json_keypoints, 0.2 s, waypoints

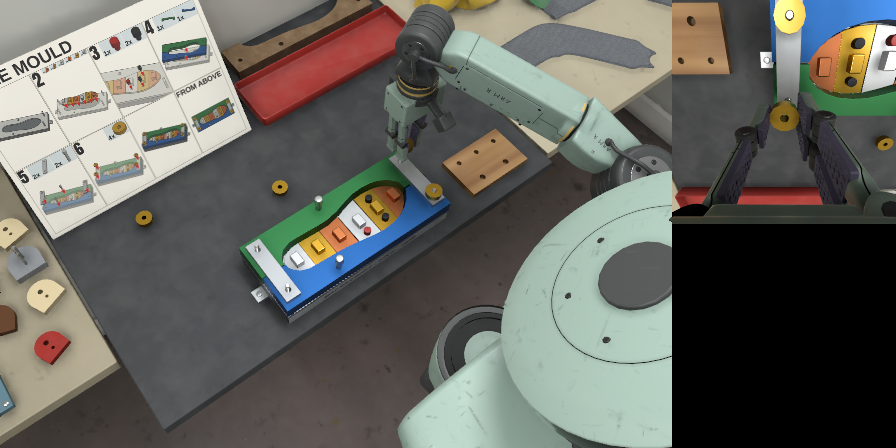R 617 -216 120, 0 0 -100, 1 100 0, 27. Base. Camera 143 312 1038, 39 -31 -87, -60 -80 2
{"arm": {"points": [616.5, -215.7, 239.5, 616.4, -239.6, 119.6, 617.0, -192.7, 119.4]}, "base": [0.0, 0.0, 0.000]}

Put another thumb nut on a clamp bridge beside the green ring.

{"arm": {"points": [616.6, -210.8, 230.5, 618.4, -228.3, 110.6, 615.2, -194.1, 110.5]}, "base": [0.0, 0.1, 0.000]}
